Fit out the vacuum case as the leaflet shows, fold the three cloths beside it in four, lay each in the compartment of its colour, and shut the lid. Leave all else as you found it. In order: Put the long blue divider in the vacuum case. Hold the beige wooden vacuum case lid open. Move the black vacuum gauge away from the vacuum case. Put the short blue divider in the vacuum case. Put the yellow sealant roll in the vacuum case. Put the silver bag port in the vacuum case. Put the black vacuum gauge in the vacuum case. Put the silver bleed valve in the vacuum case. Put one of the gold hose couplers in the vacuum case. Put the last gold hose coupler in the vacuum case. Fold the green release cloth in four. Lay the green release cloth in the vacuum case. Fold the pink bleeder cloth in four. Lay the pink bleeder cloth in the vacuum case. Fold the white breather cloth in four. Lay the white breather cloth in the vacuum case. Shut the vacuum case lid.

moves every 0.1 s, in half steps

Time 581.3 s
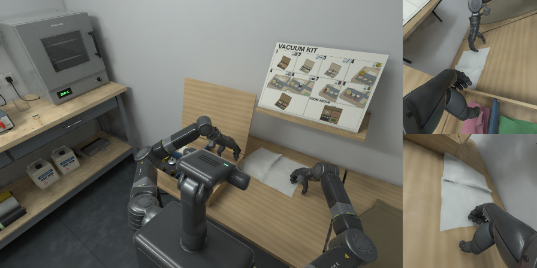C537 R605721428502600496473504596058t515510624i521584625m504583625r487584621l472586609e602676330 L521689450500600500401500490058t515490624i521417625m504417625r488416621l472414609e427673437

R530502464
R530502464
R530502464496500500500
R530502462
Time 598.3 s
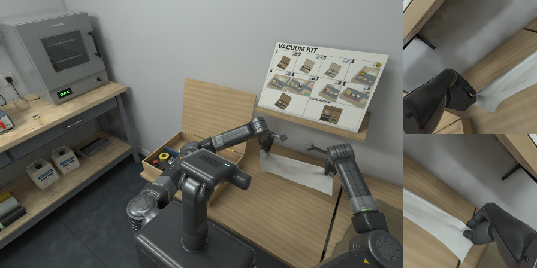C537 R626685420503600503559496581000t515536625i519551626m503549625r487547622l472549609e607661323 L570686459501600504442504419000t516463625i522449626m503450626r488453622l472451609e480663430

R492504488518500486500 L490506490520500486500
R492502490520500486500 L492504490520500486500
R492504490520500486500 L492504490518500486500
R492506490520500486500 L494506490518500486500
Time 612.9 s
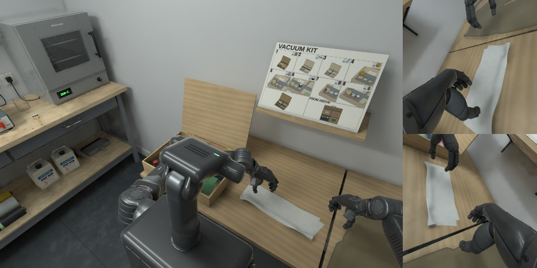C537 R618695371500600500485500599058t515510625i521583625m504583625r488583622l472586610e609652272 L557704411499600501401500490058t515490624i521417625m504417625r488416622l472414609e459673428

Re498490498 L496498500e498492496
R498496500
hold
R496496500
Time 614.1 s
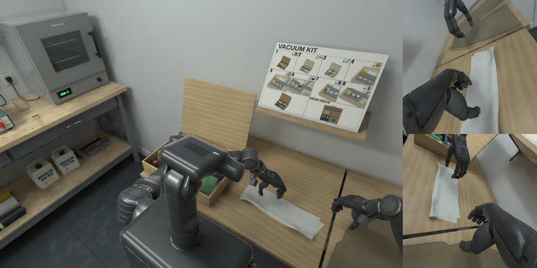C537 R622697370500600501466499594058t515510625i521583625m504583625r488583622l472586610e609652274 L564708407500600501403499523058t515490624i521417625m504417625r488416622l472414609e464673426

R514500496500478498500 L526512484500536498500
R514500496500478498500 L526512486500536498500
R514502496500478500500 L526514486500536498500
R514500498500478500500 L526514484500536500500
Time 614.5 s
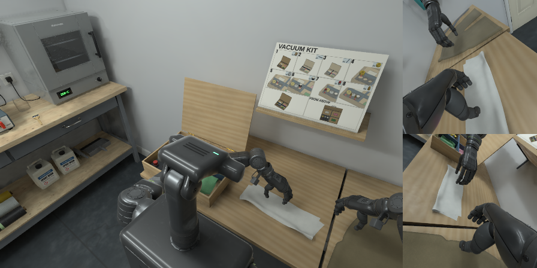C537 R626697369500600501451499587058t515510625i521583625m504583625r488583622l472586610e609654278 L570711404501600501412500547058t515490624i521417625m504417625r488416622l472414609e472673422

R514500498498478500500 L524514484500536500500
R514500498498480498500 L522514486500532500500
R512500496500480498500 L514522492500520500500
R508500494500482500500 L504528498
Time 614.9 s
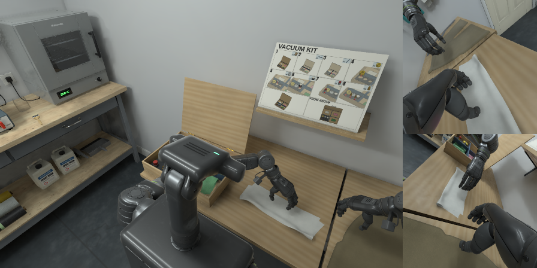C537 R629698369500600501439500579058t515510625i521583625m504583625r488583622l472586610e610654284 L575715402500600500422500563058t515490624i521417625m504417625r488416622l472414609e480673417

R504500494500484500500 L496530500500502498500
R502500496500488500500 L496524500
R500498496 L496512500
hold
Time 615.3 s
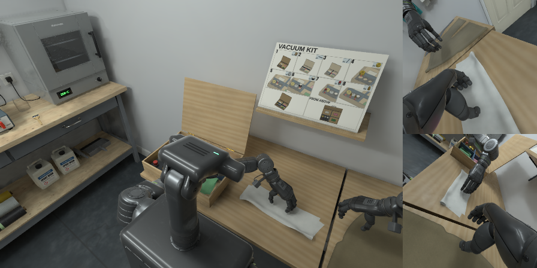C537 R630698368500600501433499575058t515510625i521583625m504583625r488583622l472586610e610655286 L574720402501600500423500563058t515490624i521417625m504417625r488416622l472414609e480676416

L498498498
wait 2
L498500500
L498502500
L498504498
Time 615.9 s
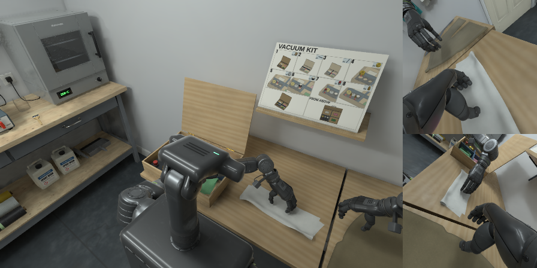C537 R630698368500600501434500575058t515510625i521583625m504583625r488583622l472586610e610655286 L575721402501600500423500563058t515490624i521417625m504417625r488416622l472414609e480676416

L496506498
L496506500
L498506500
L498506500
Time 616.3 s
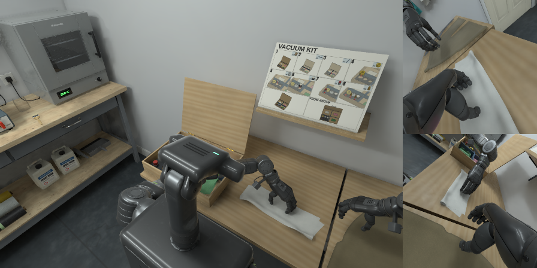C537 R630698368500600501434500575058t515510625i521583625m504583625r488583622l472586610e610655286 L575722402501600500423501563058t515490624i521417625m504417625r488416622l472414609e480677416

hold
L496508500
Lt500500501
hold
Lm500499501
L496508502i500499501
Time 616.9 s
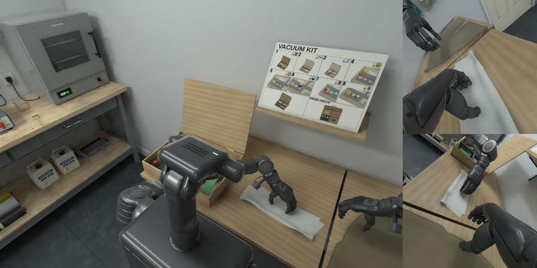C537 R630698368500600501434500575058t515510625i521583625m504583625r488583622l472586610e610655286 L575722401501600501423500563058t515490625i521417625m504417625r488416622l472414609e480677416

Lt500499500
L496508502500500502500
L496506500500500504500
Li500499500
hold
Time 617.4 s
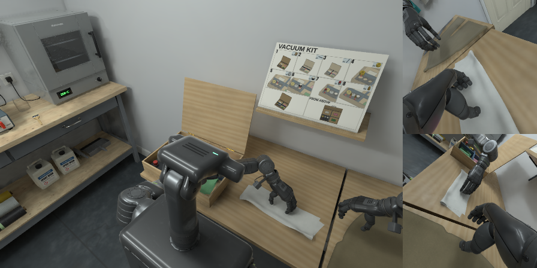C537 R630698368500600501434500575058t515510625i521583625m504583625r488583622l472586610e610655286 L575722402500600500423500563058t515490625i521417626m504417625r488416622l472414609e481677416

hold
L496506500i500498499
Lm501499500
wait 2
Lt500496499i500505500m500504500r500505500l500504500
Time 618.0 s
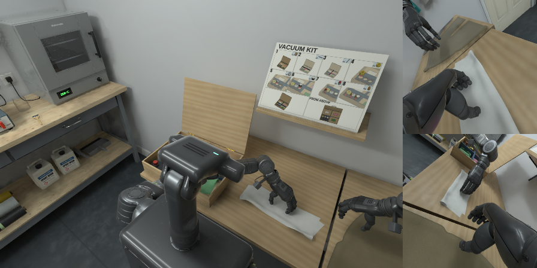C537 R630698368500600501434499575058t515510625i521583625m504583625r488583622l472586610e610655286 L575722402500600501422499563059t515490625i521416625m505417625r488416622l472414609e481677416

Lt500496500
Lt500495500i500506501r500505500l500504500
Lt500495500i500505500m500504500r500505500l500504500
Li500505500m500504500r500505500l500504500
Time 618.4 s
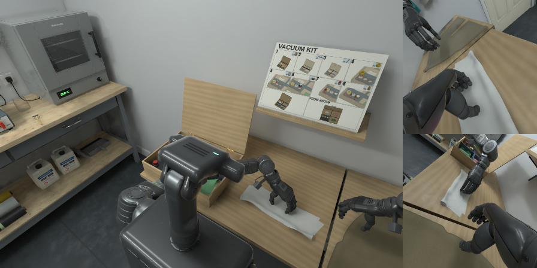C537 R630698368500600501434499575058t515510625i521583625m504583625r488583622l472586610e610655286 L575722401500600501423499563051t515486624i521420626m504420625r488422622l472419610e481677415

Lt500496500i500505500m500504501r500505500l500504500
Lt500496500i500505500m500504500r500506500l500504500
Lt500496500i500505500m500504500r500506500l500504500
Lt500496500i500505500m500505500r500506500l500504500
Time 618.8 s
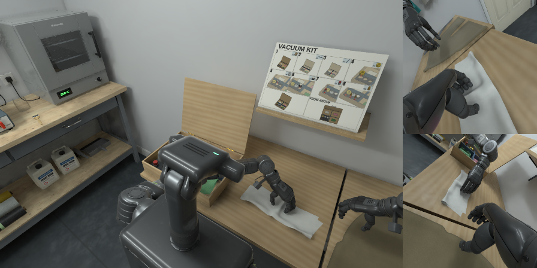C537 R630698368500600501434500575058t515510625i521583625m504583625r488583622l472586610e610655286 L575722401500600500423500563044t515483624i521424625m504425625r488429622l472424609e481677415

Lt500495500i500505500r500506500l500504500
Li500505500m500504500r500506500l500504500
Lt500495500i500505500m500505500r500506500l500505500
Lt500495500i500505500r500506500l500505500
